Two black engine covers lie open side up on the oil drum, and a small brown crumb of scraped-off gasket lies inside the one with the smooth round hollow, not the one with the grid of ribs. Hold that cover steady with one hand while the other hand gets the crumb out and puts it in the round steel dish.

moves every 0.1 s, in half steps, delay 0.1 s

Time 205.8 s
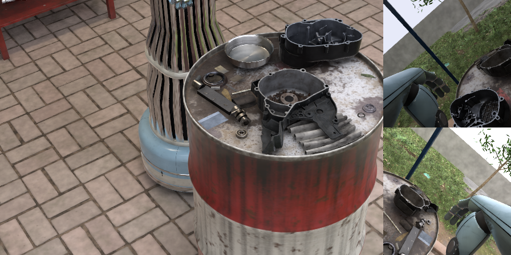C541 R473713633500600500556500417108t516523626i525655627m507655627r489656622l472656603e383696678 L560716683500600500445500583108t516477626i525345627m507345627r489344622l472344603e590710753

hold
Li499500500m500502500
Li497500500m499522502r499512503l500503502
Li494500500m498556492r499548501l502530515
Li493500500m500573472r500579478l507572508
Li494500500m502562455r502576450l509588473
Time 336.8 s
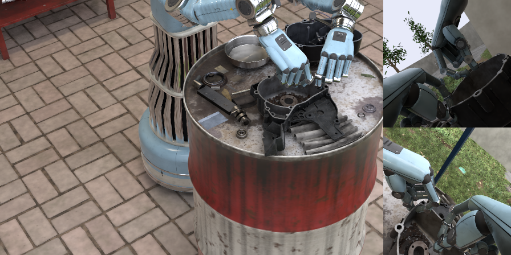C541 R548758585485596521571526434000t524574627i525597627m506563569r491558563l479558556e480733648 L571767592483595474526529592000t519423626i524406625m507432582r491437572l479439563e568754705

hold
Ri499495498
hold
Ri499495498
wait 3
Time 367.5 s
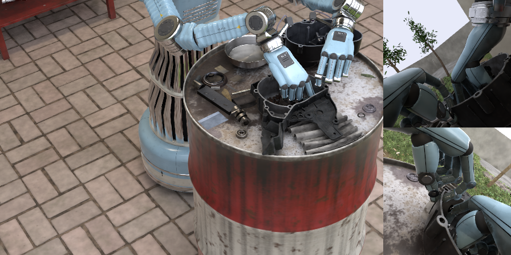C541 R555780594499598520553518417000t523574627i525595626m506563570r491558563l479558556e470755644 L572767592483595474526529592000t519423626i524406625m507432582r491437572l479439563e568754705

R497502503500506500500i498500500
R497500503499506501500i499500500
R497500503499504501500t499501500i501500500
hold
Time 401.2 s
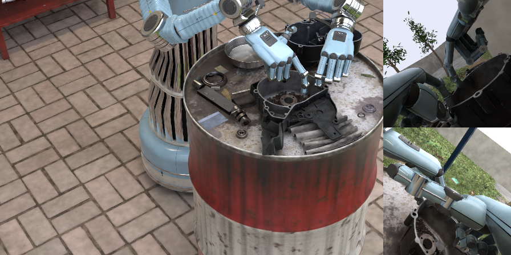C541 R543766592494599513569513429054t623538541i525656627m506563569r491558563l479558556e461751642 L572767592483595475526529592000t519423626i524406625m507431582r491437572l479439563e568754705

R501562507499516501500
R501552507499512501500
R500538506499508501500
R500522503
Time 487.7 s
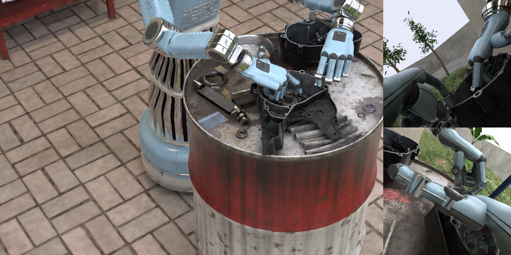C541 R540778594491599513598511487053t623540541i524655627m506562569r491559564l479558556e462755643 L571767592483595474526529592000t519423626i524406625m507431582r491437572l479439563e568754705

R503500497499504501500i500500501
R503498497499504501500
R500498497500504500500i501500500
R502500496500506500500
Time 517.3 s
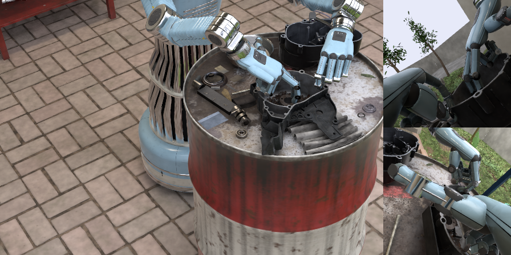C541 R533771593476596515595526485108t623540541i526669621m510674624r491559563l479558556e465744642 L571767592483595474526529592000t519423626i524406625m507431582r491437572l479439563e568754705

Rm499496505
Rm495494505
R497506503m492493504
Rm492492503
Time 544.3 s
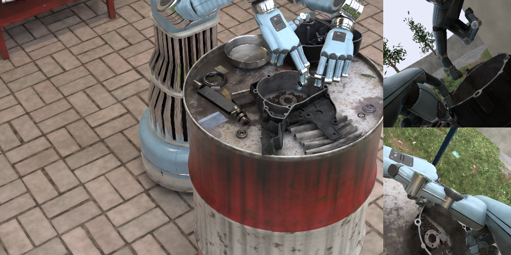C541 R544752598482594529557534425108t623540541i526669621m506672625r491559563l479558556e474732646 L571767592483595475526529592000t519423626i524406625m507431582r491437572l479439563e568754705

hold
L501498501
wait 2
Rt497494514i499498501m499491503
Rt481486545i496494504m498457506r499501501
Rt455483566i492489505m499421489r500500502l501501502
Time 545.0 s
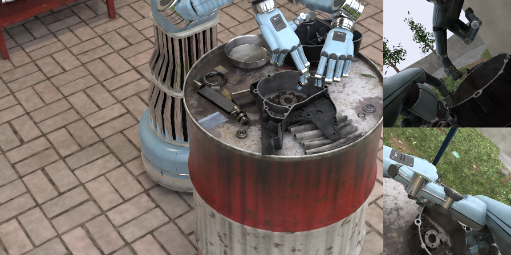C541 R544752598482594529557534425108t622536549i525668622m506667627r491559563l479558556e474732646 L571767592483595474526529592000t519423626i524406625m507431582r491437572l479439563e568754705

Rt427487566i492489505m501414465r500502506l501500502
Rt412496543i495492503m502442456l501502505
hold
Rl501502503
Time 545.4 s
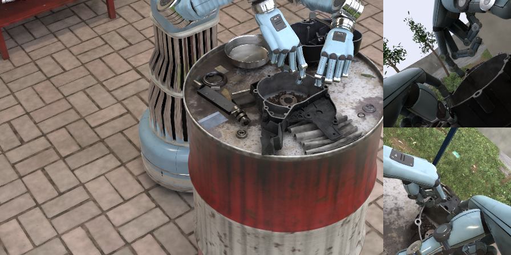C541 R544752598482594529557534426077t538521625i517656627m506573592r491560568l479559560e474732646 L571767592483595474526529592000t519423626i524406625m507431582r491437572l479439563e568754705

Rt489501500m500497493r500501501
Rm498501505r499502503l501501501
Rm498504507
Rm499504507
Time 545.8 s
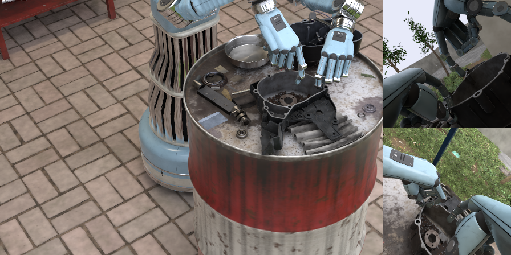C541 R544752598482594529557534425074t517523626i517655627m505571590r491562571l479561563e474732646 L571767592483595474526529592000t519423626i524406625m507431582r491437572l479439563e568754705

Rm500505507
Rm500505507r500501500
Rm500506507
Rm500506507
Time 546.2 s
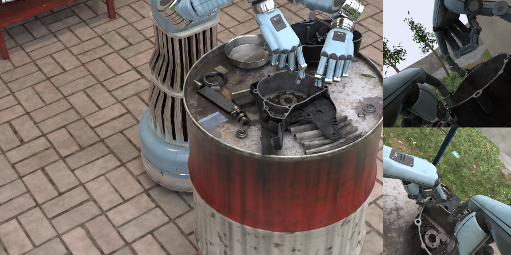C541 R544752598482594529557534425077t517523626i517655627m505577597r490563572l479561563e474732646 L571767592483595474526529592000t519423626i524406625m507431582r491437572l479439563e568754705

Rm500507507
Rm500507506
Rm501507506
Rm501508506
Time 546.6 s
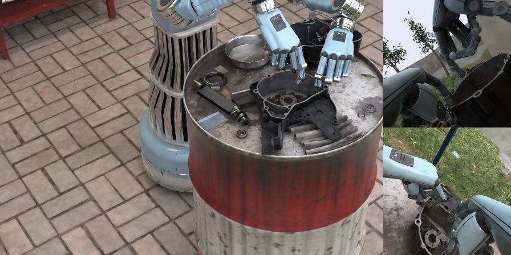C541 R544752598482594529557534426081t517523626i517656627m505585605r491563572l479561563e474732646 L571767592483595474526529592000t519423626i524406625m507431582r491437572l479439563e568754705

Rm500508506
Rm500509505
Rm500509505
Rm500509505
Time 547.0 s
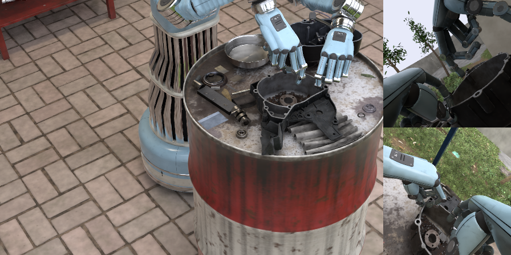C541 R544752598482594529557534426086t517523626i517656627m506594612r491563572l479561563e474732646 L571767592483595474526529592000t519423626i524406625m507431582r491437572l479439563e568754705

Rm500510504
Rm500510504
Rm500510504
Rm501510503
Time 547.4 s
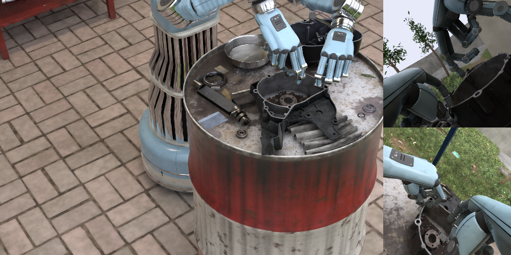C541 R544752598482594529557534426092t517523626i517656627m505606618r491563572l479561563e474732646 L571767592483595474526529592000t519423626i524406625m507431582r491437572l479439563e568754705

Rm501511503
Rm501511502
Rm500511502
Rm500511501
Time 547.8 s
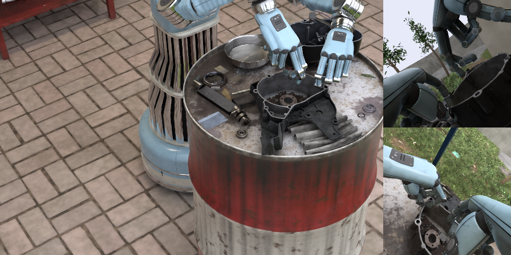C541 R544752598482594529557534426098t517522626i517656627m506618622r491563572l479561563e474732646 L571767592483595474526529592000t519423626i524406625m507431582r491437572l479439563e568754705

Rm501512501
Rm501512501
Rm501510501
Rm501508501
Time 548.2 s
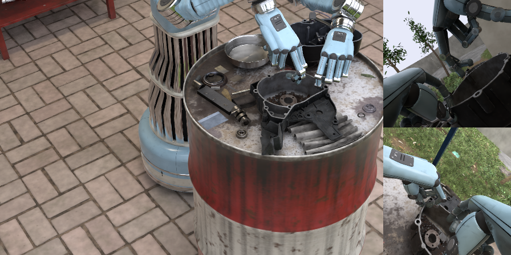C541 R544752598482594529557534426105t517522626i518656627m506632623r491563572l479561563e474732646 L571767592483595474526529592000t519423626i524406625m507431582r491437572l479439563e568754705

Rm501506501
Rm501506501
Rm501505501
Rm501505501
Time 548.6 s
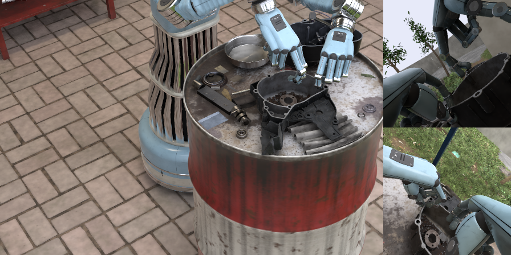C541 R544752598482594529557534425108t517523626i518656627m506639625r491563572l479561563e474732646 L571767592483595474526529592000t519423626i524406625m507431582r491437572l479439563e568754705

Rm501504502
Rm501504502
Rm501503501
Rm501502500
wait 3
Rm501507500
Rm501509499
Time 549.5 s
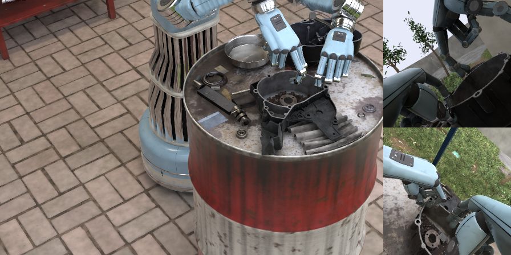C541 R544752598482594529557534426108t517523626i518656627m506644627r491563572l479561563e474732646 L571767592483595474526529592000t519423626i524406625m507431582r491437572l479439563e568754705

Rm501508499
Rm501507500
hold
Rm501505500
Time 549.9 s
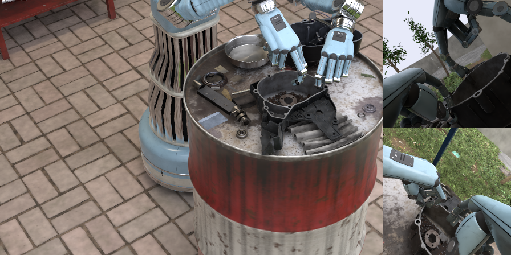C541 R544752598482594529557534426108t517523626i518656627m505654627r491563572l479561563e474732646 L571767592483595474526529592000t519423626i524406625m507431582r491437572l479439563e568754705

hold
hold
Rm501501500
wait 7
Rt499505500i498494500m499442493
Rm501411454
Rt500505500
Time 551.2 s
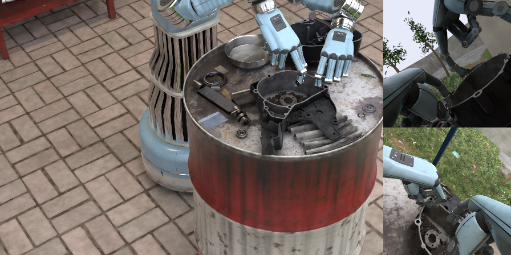C541 R544752598482594529557534426097t516525627i517652628m504625628r491563572l479561563e474732646 L571767592483595474526529592000t519423626i524406625m507431582r491437572l479439563e568754705

Rt500504501i500496500
Rt500504502i500495500m501495490
hold
Rt500508499i500495500
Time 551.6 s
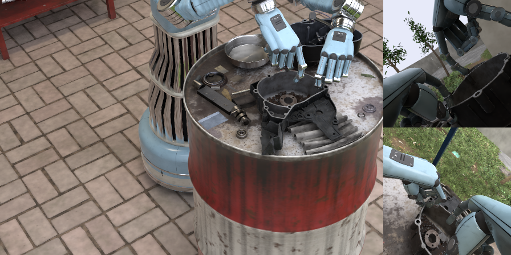C541 R544752598482594529557534425061t516530629i516646628m507569582r491563572l479561563e474732646 L571767592483595474526529592000t519423626i524406625m507431582r491437572l479439563e568754705

Rt500505498i500495500
Ri500495500
Rt500500499i500495500
Ri500495500
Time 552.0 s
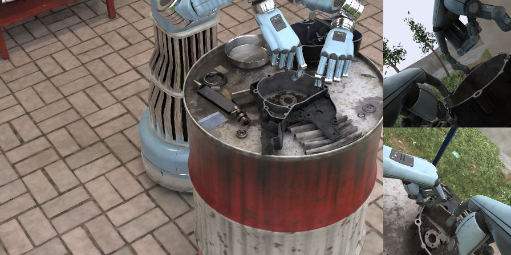C541 R544752598482594529557534425054t516534629i516640627m507569582r491563572l479561563e474732646 L571767592483595474526529592000t519423626i524406625m507431582r491437572l479439563e568754705

Rt500503499i500495500
Ri500495500
Rt500505500i500495500
Ri500495500
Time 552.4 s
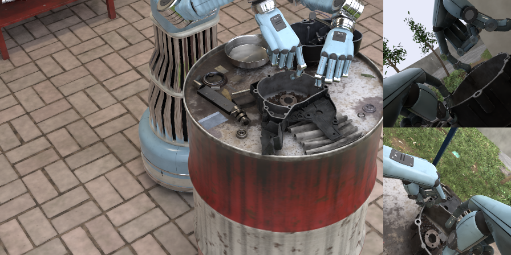C541 R544752598482594529557534426049t516537627i516634627m507569582r491563572l479561563e474732646 L571767592483595474526529592000t519423626i524406625m507431582r491437572l479439563e568754705

Rt500504500i500495500
Rt500505500i500495500
Rt500505500i500495500
Rt500505500i500495500
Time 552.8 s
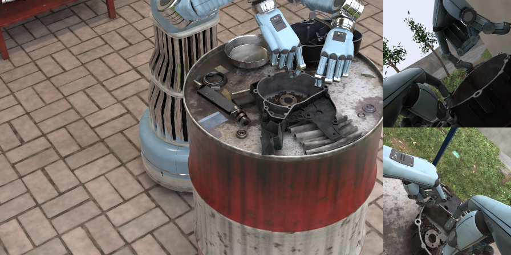C541 R544752598482594529557534426039t516543628i516628627m507569582r491563572l479561563e474732646 L571767592483595474526529592000t519423626i524406625m507431582r491437572l479439563e568754705

Rt500505500i500495500
Rt499505500i500495500
Rt499505500i500495500
Rt499505500i500495500
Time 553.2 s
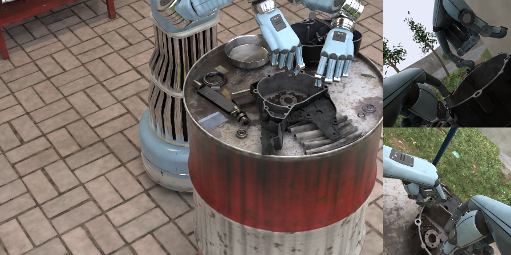C541 R544752598482594529557534426030t517550628i516622627m507569582r491563572l479561563e474732646 L571767592483595474526529592000t519423626i524406625m507431582r491437572l479439563e568754705

Rt500505500i500495500
Rt500505500i500495500
Rt500505500i500495500
Rt500505500i500495500
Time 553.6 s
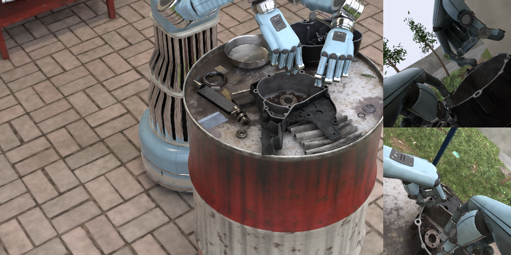C541 R544752598482594529557534426022t517554628i516616627m507570582r491563572l479561563e474732646 L571767592483595474526529592000t519423626i524406625m507431582r491437572l479439563e568754705

Ri500495500
Rt499499500i500495500
Ri500495500
Ri500495500
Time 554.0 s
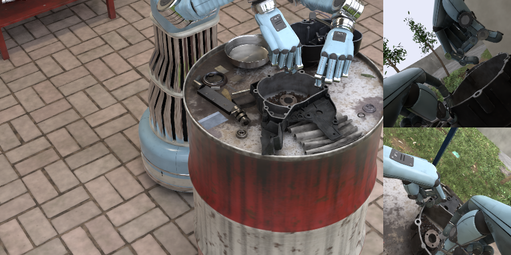C541 R544752598482594529557534425018t517555628i516609627m507570582r491563572l479561563e474732646 L571767592483595474526529592000t519423626i524406625m507431582r491437572l479439563e568754705

Ri500495500
Rt499499500i500495500
Ri500495500
Ri500495500
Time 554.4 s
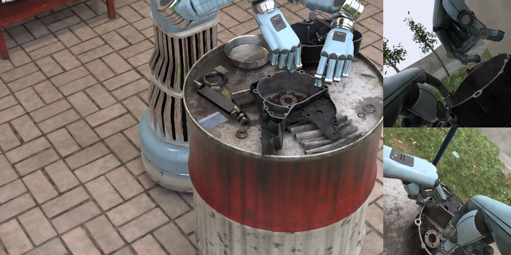C541 R544752598482594529557534426017t517554628i516605627m507569582r491563572l479561563e474732646 L571767592483595474526529592000t519423626i524406625m507431582r491437572l479439563e568754705

Ri501495500
Rt500499500i501495500
Ri501495500
Ri500495500
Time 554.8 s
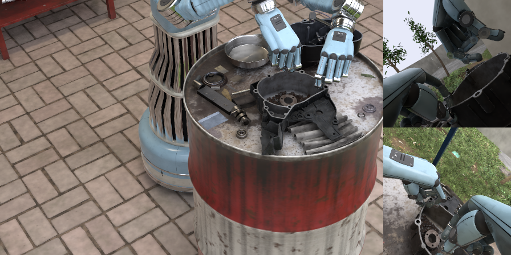C541 R544752598482594529557534426015t517553628i517601628m507569582r491563572l479561563e474732646 L571767592483595474526529592000t519423626i524406625m507431582r491437572l479439563e568754705

Ri500495500
Ri500495500
Rt499504500i501496499m500500499r500500499
Rt499503500i500497500r500501500
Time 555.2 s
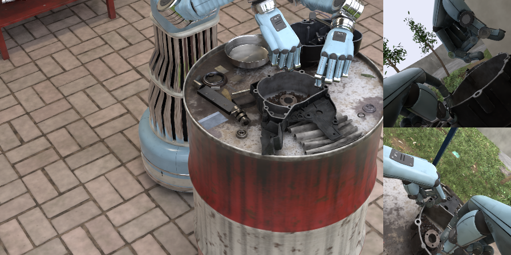C541 R544752598482594529557534425014t517553628i518596628m507569582r491563572l479561563e474732646 L571767592483595474526529592000t519423626i524406625m507431582r491437572l479439563e568754705

Rt499504499i500498500r499500500
Rt499503499r499500500
Rt499503499
Rt499505500m500499500
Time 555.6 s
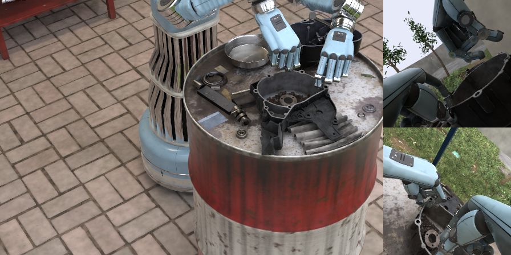C541 R544752598482594529557534426010t517556628i518595628m507570581r490563572l479561563e474732646 L571767592483595474526529592000t519423626i524406625m507431582r491437572l479439563e568754705

Rt499505500m500499500
hold
Rt499503499
Rt499502499
Rt499503499
Rt499505499
Rt499505499
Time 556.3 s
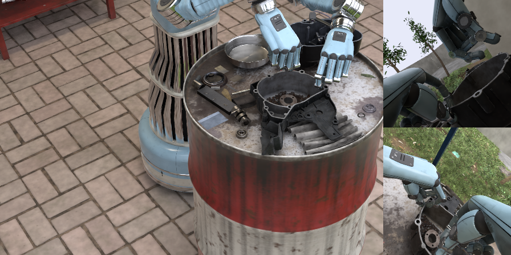C541 R544752598482594529557534426004t517562627i518595628m507570581r490563572l479561563e474732646 L571767592483595474526529592000t519423626i524406625m507431582r491437572l479439563e568754705

Rt499505499
Rt498504499
Rt499511498
Rt508502501m498503507r500498494l501498496
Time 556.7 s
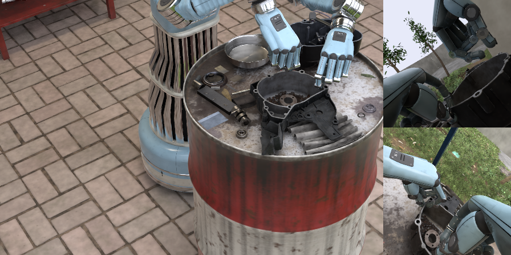C541 R544752598482594529557534425000t516569627i518594628m507568581r490563572l479561563e474732646 L571767592483595474526529592000t519423626i524406625m507431582r491437572l479439563e568754705

Rt508500501
Rt506483503m498503507l501498496
Rt507483503m498504507r500498495l501498497
Rt507483502m499504507r500498496l501499498
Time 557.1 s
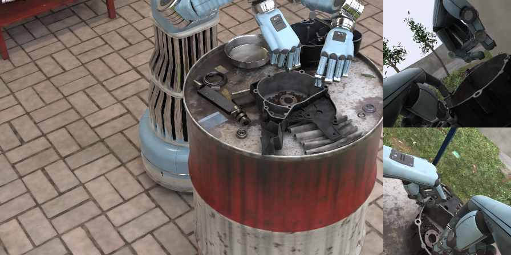C541 R544752598482594529557534425003t524564629i518596628m506570587r491560567l479559558e474732646 L571767592483595474526529592000t519423626i524406625m507431582r491437572l479439563e568754705

Rt507483500m499505507
Rt508483499m500505507
Rt508483498m500505507
Rt508483497m500506507
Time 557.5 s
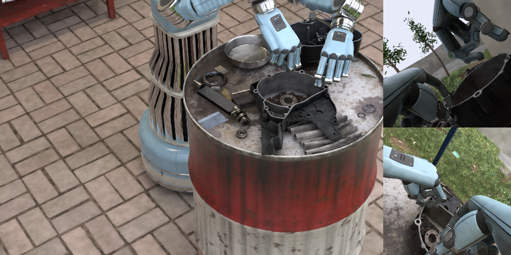C541 R544752598482594529557534425026t534543630i518598628m505571594r491558564l479558556e474732646 L571767592483595474526529592000t519423626i524406625m507431582r491437572l479439563e568754705

Rt508483496m499506507
Rt508484495m499506507
Rt508487495m500507507
Rt508494496m500507507
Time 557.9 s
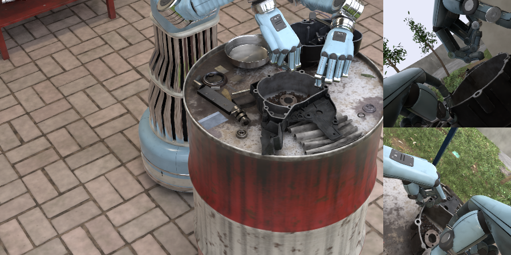C541 R544752598482594529557534425046t544523625i519597628m505575602r491558564l479558556e474732646 L571767592483595474526529592000t519423626i524406625m507431582r491437572l479439563e568754705

Rt508496496m500507507
Rt508496496m500508506
Rt508495495m501508506
Rt508495495m501508506
